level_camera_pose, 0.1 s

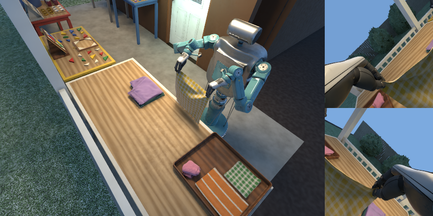R 152 803 1030, -22 95 -23, -67 -32 -67, 0, tips 14 39 125, 23 49 125, 4 48 125. L 336 804 787, -27 95 -15, 84 31 45, 0, tips 15 -40 125, 21 -49 125, 4 -49 126. Base. Camera 1970, 3 77 64, 100 -4 0
R538701508478595477433468433000t500500500i500500500m500500500 L584701447473595485584531545000t500500500i500500500m500500500 B500500500

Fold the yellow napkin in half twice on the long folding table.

R539700508t503518494i497489495m500496498 L585701447t502482494i499511495m501507496
